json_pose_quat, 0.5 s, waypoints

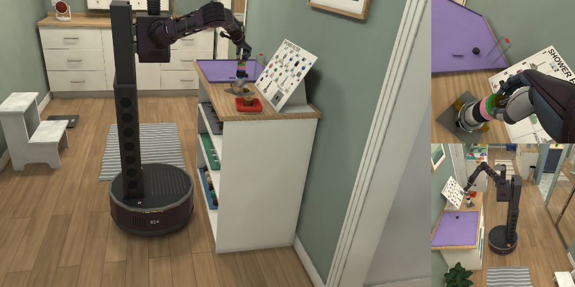R 486 -95 1032, 0 0 -100, 83 56 0, 23, tips 14 22 104, 20 56 105, 5 58 104, -8 34 54, -18 33 49. Base. Camera -34 -1785 1463, 21 86 -46, 98 -21 5
{"arm": {"position": [0.486, -0.095, 1.032], "rotation": [0.000, -0.469, -0.883, 0.001], "gripper": 0.023, "thumb": [0.014, 0.022, 0.104], "index": [0.020, 0.056, 0.105], "middle": [0.005, 0.058, 0.104], "ring": [-0.008, 0.034, 0.054], "little": [-0.018, 0.033, 0.049]}, "base": [0.000, 0.000, 0.000]}

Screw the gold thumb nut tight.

{"arm": {"position": [0.486, -0.094, 1.032], "rotation": [0.000, -0.578, -0.816, 0.001], "gripper": 0.008, "thumb": [0.014, 0.047, 0.095], "index": [0.018, 0.047, 0.102], "middle": [0.005, 0.045, 0.100], "ring": [-0.008, 0.034, 0.050], "little": [-0.017, 0.033, 0.045]}}
